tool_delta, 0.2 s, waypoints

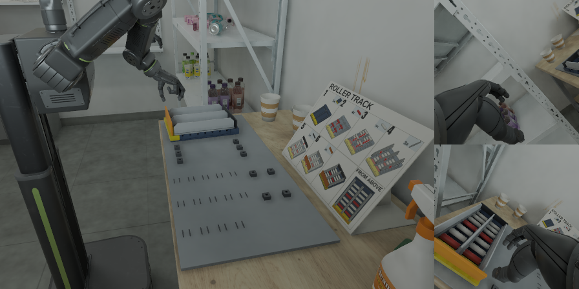R -168 358 1063, 3 100 6, 97 -4 23, 44, tips 12 11 105, 20 68 105, 6 68 105, -8 33 56, -18 33 50. L -310 262 1510, 29 95 8, -92 30 -26, 63, tips 12 -1 104, 20 -77 105, 5 -77 106, -8 -34 56, -18 -33 50. Base. Camera 541, 0 46 89, 100 0 0

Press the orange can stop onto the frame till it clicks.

R459509488500500500532t500482500i500517500m500517500r500500500l500500500 L501500500500500500501t500501500i500499500m500500500r500500499l500500500
